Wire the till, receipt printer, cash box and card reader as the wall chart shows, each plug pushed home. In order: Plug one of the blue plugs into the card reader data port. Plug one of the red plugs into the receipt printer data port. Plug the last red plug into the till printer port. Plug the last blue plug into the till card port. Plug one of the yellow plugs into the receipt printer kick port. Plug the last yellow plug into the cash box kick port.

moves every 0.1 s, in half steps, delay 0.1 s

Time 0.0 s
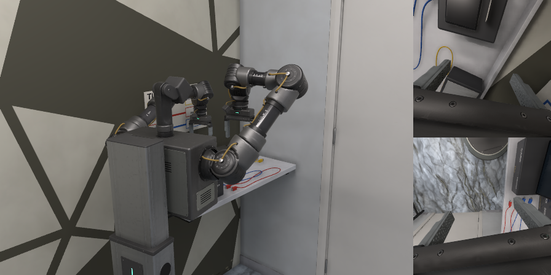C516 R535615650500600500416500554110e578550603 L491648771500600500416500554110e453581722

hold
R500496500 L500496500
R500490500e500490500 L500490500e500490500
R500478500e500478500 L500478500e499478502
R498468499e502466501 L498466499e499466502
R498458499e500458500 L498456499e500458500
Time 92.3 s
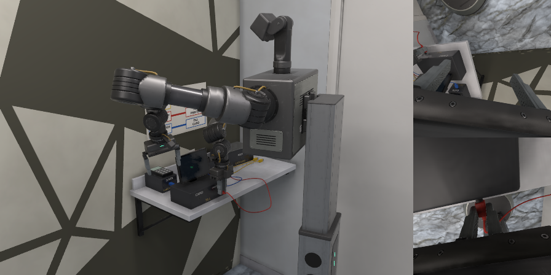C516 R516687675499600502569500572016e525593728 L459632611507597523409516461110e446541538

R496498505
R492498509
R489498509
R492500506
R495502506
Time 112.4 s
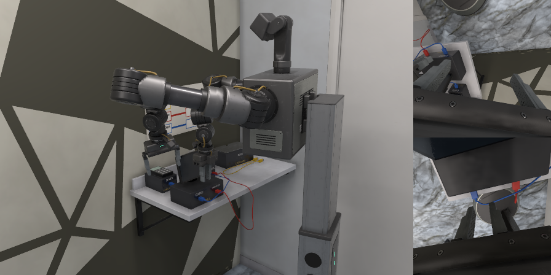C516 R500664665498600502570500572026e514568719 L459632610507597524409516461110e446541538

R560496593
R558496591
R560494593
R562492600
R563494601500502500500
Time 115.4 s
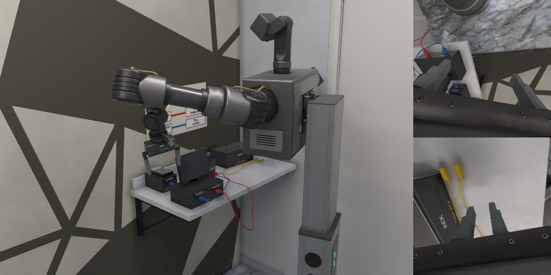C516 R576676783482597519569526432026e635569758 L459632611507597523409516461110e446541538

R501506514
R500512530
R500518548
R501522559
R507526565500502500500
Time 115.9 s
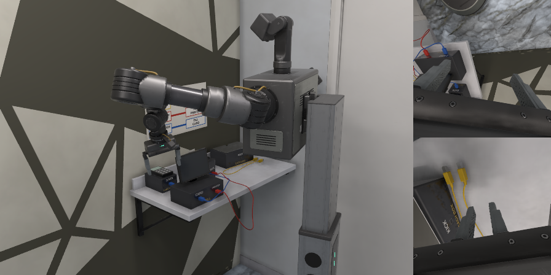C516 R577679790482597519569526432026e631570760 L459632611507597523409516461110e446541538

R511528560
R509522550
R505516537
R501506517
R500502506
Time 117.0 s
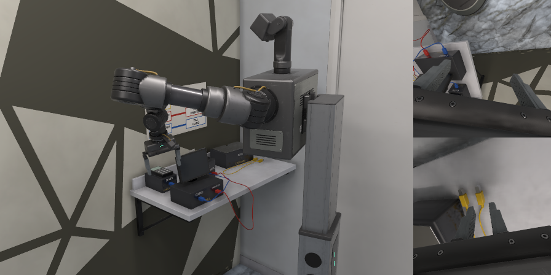C516 R579686803483597519568526431026e622573763 L459632611507597523409516461110e446541538

R498528506
R499518502
R500506500
hold
hold
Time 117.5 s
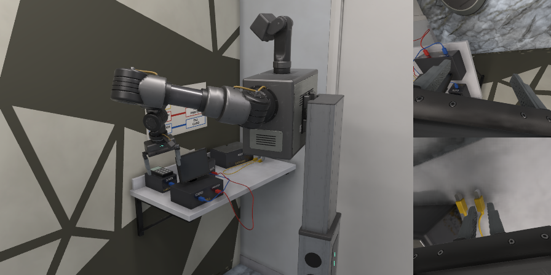C516 R578691804483597519568526431020e619575763 L459632611507597523409516461110e446541538

R500500500
hold
hold
hold
hold
R503508500
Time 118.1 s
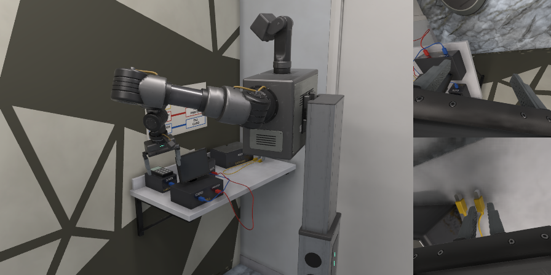C516 R578691804483597519568526431020e619575763 L459632611507597523409516461110e446541538

R504516501
hold
R500504503
R498502506
R493502508500502500500
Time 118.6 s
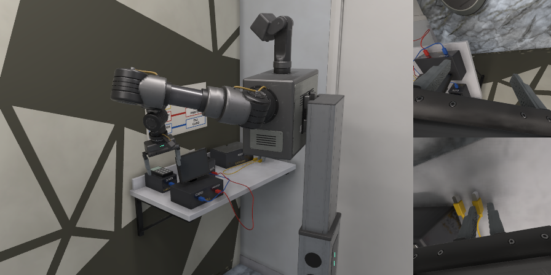C516 R578692804482597519568526431020e618576763 L459632610507597523409516461110e446541538

R492502509
R492506509
R493510508
R496514505
R499512502
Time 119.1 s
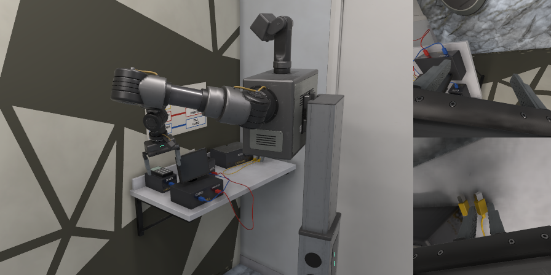C516 R576694806482597519567526430020e616578764 L459632611507597523409516461110e446541538

R500508503498500499500
R503502500495500496500
R504500495491500492496
R504502495488500487500
R501502498486500485500
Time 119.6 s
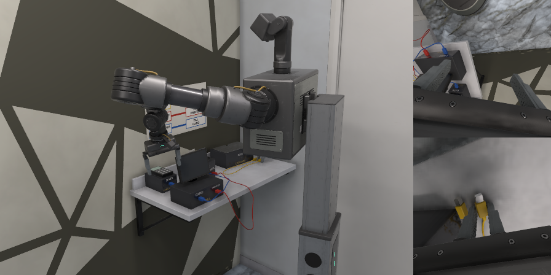C516 R577695806487598514568519429020e612579764 L459632611507597523409516461110e446541538

R500502500491500489500
hold
R500500500498500499500
R500500500500500500491
R502500501500500500491
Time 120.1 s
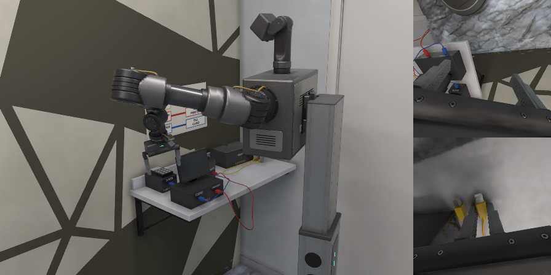C516 R577695806492599509569512428019e607580765 L459632611507597523409516461110e446541538

R499500502500500500491
hold
hold
hold
hold
R502490489
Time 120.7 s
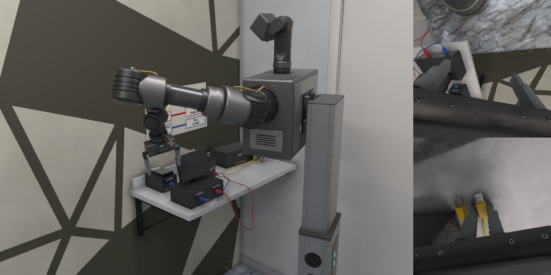C516 R577695806492599509569512428019e607580765 L459632611507597523409516461110e446541538

R501480474
R504478456
R506488444
R504500447
R500508457
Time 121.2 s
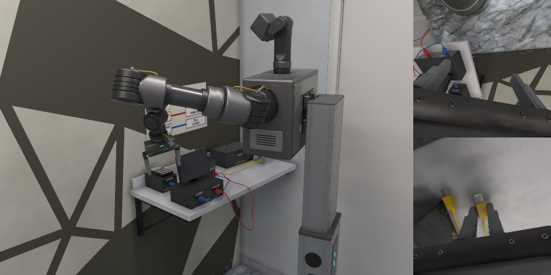C516 R577692796492599509569512428019e615576764 L459632611507597523409516461110e446541538

R500514473
R499516483500500500514
R501510490500498500508
hold
hold
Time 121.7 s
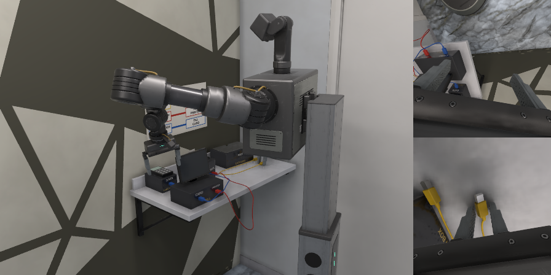C516 R577694792492599509569512429027e616577764 L459632611507597523409516461110e446541538

hold
hold
R500496500
R503478497502500501500
R505456491506500505500
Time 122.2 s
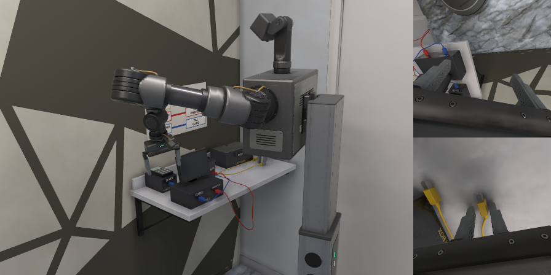C516 R577693792492599510569513429027e617576764 L459632611507597523409516461110e446541538

R510446482511500512500
R512450481517500517500
R509468487512500513500
R502488494505500507500
hold
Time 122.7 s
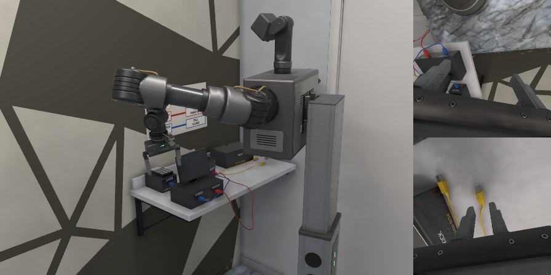C516 R579683788482597519567526431027e631570760 L459632610507597523409516461110e446541538

hold
hold
R502512501500498500494
R502524504500496500500
R502534507500494500500
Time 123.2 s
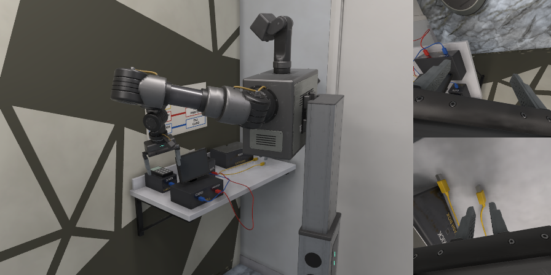C516 R579686789482597519568526432021e630571760 L459632610507597523409516461110e446541538

R501532508
R502522507
R502506501500498500500
hold
R501498498
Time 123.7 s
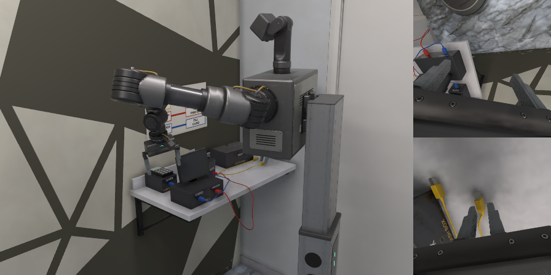C516 R580690790482597518570526433021e627573761 L459632611507597523409516461110e446541538

hold
R499508502
R499518502
R499520502
hold
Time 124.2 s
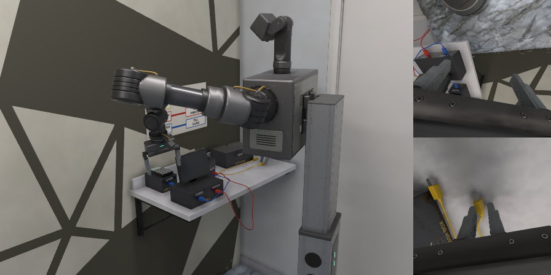C516 R579692790482597518570526433021e625574762 L459632611507597523409516461110e446541538

R499506502
R496506505
R493506508
R492506509
R492510509
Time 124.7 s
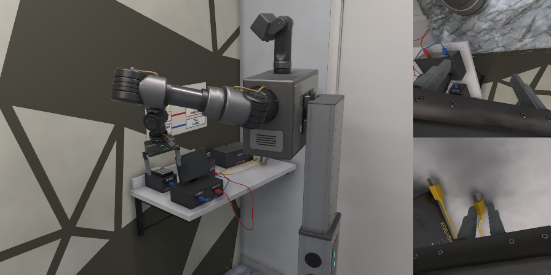C516 R578692791481596518570526433021e624575762 L459632610507597523409516461110e446541538

R498512506
R500512503
R499508502
R497506500495500493496
R497506500485500484500
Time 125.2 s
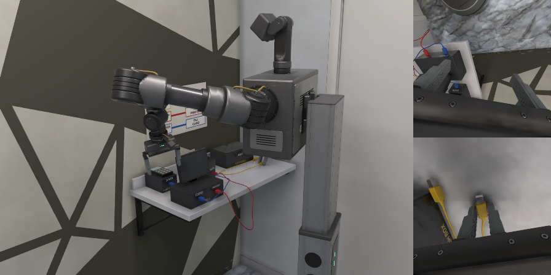C516 R577695793483597517570524433020e621576763 L459632611507597523409516461110e446541538

R499506502482500481500
R497504503489500488500
R499502502497500495500
R499500502500500500492
R499502502500500500492
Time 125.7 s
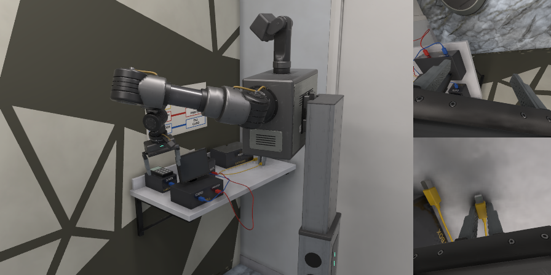C516 R577695793492599508572512432016e615578764 L459632611507597523409516461110e446541538

R499502502500500500492
hold
R497502500
hold
hold
R485482487
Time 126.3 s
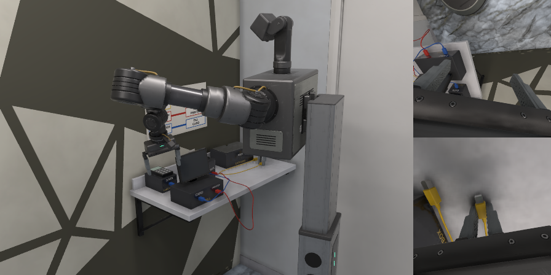C516 R577695793492599508572511432016e614578764 L459632611507597523409516461110e446541538

R471460472502498501500
R459444456501488498500
R451442444501474496500e500472503
R443448434501458496500e482480505
R439456433501448493500
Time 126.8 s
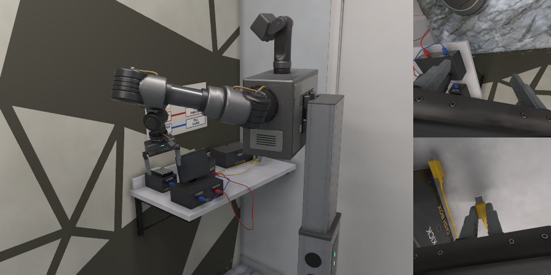C516 R568684783492599509580512441016e616572764 L459632611507597523409516461110e446541538

R435464429501442493500
R432468426501442493500
R429472424501442493500
R424472423501442493500e422490506
R421474420500440494500e412488503
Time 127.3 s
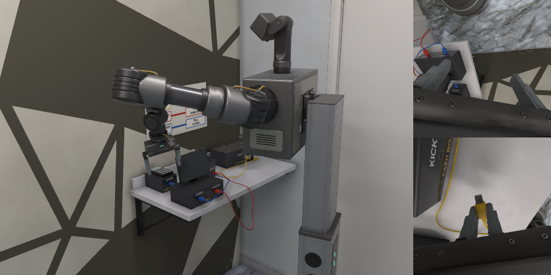C516 R550676766494600506599507487016e602570766 L459632611507597523409516461110e446541539

R427480422501442496500e409490497
R427488422500442494500
R424492423500442494500
R421498423498444496500
R418506420500444497500
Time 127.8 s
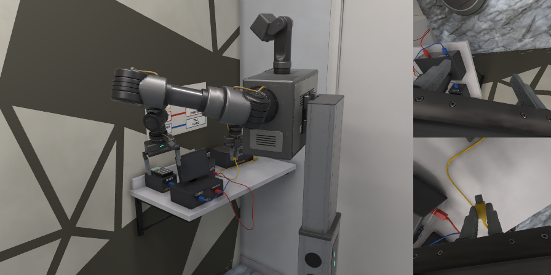C516 R531672747496600504592502538016e577569765 L459632611507597523409516461110e446541538

R420514421500442497500
R423518424498442496500e395512458
R428524431498446496500e404512455
R437528439498452499500e413512453
R453532448500470500500e437522460
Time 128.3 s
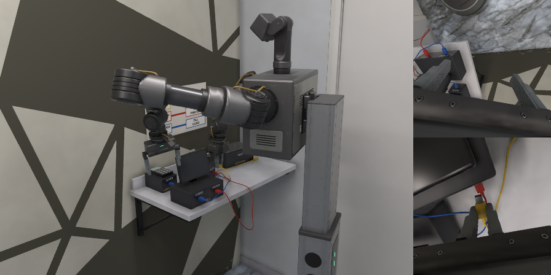C516 R510677728498600502563500578016e551573755 L459632611507597523409516461110e446541538

R466534457e454526467
R477540469
R483540480
R489526491
hold
